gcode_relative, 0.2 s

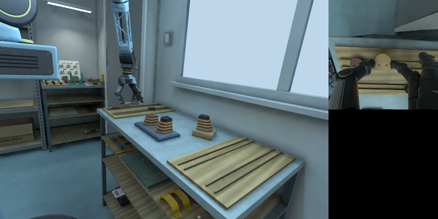R 597 430 54, 1 0 -100, 100 1 1, 40, tips 0 -34 175, 30 102 173, 0 30 178, -30 98 175. Base. Camera 134 -631 307, 57 78 -25, 81 -58 7

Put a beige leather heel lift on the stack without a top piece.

G91 G1 X0.1 Y0.2 Z0.4 A0.0 B0.0 C0.0 S25.5
M100 (index) 0.0 -2.3 1.1
M100 (ring) 0.0 -2.4 0.9
